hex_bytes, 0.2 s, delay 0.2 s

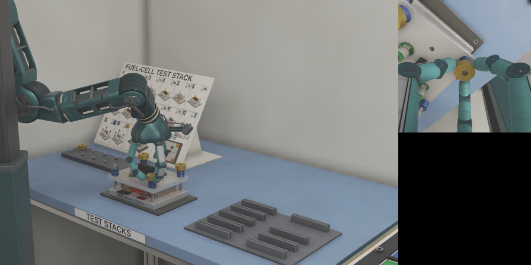R -118 552 1541, 0 100 0, -50 0 -87, 30, tips 0 -23 151, 20 12 151, -21 12 151. Base. Camera 641, 0 27 96, 100 0 0

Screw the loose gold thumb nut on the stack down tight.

7FC7FE7FB7FF7FB6A1CF980081E7F07DA7EA7E98257EA7F1800800800
